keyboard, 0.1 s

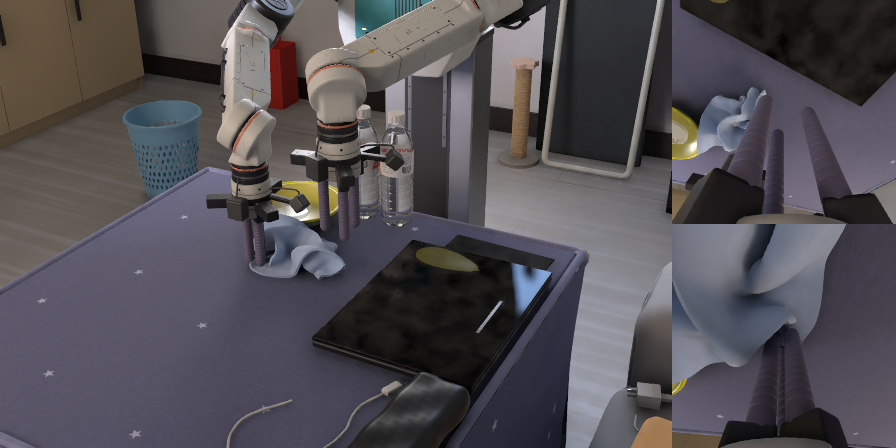R -168 775 1386, 0 100 0, 51 0 -86, 9. L -15 666 1284, 0 100 0, 17 0 -99, 40. Camera 1460, -2 46 89, 100 4 0

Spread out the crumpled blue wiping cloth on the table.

R> r5 w1 x5
